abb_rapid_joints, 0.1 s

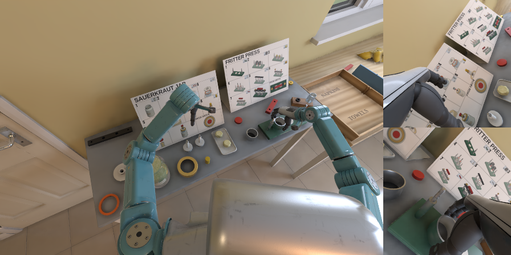R joints 59 38 -41 71 62 -62 -12, 637 -294 50, 1 1 -100, 89 45 1, 68, tips 15 5 124, 22 88 126, 4 88 125. L joints 72 22 -36 108 36 -115 45, 542 148 254, 0 0 -100, -100 0 0, 96, tips 15 12 123, 21 -106 124, 4 -106 125. Torso joints 295. Base. Camera 81 110 846, 54 6 -84, 5 -100 -4
T_ROB_R: MoveAbsJ [59.3,38.2,-41.0,70.6,61.8,-62.1,-11.5], vmax, fine, tool0;
T_ROB_R: g_MoveTo 68.5;
T_ROB_R: Set_thumb [14.6,4.8,124.5];
T_ROB_R: Set_index [21.6,88.1,125.5];
T_ROB_R: Set_middle [3.9,88.4,125.3];
T_ROB_L: MoveAbsJ [72.3,21.5,-36.3,107.8,36.3,-115.1,44.6], vmax, fine, tool0;
T_ROB_L: g_MoveTo 96.0;
T_ROB_L: Set_thumb [15.2,12.0,123.1];
T_ROB_L: Set_index [21.2,-105.7,124.2];
T_ROB_L: Set_middle [4.1,-106.2,125.3];
Set_torso [295.4];
Set_base [0.0,0.0,0.0];

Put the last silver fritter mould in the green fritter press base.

T_ROB_R: MoveAbsJ [59.7,38.5,-40.9,71.2,61.9,-62.7,-11.2], vmax, fine, tool0;
T_ROB_R: Set_thumb [14.7,4.4,124.5];
T_ROB_R: Set_index [21.5,88.3,125.5];
T_ROB_R: Set_middle [3.9,88.4,124.9];
Set_base [0.0,0.1,0.0];
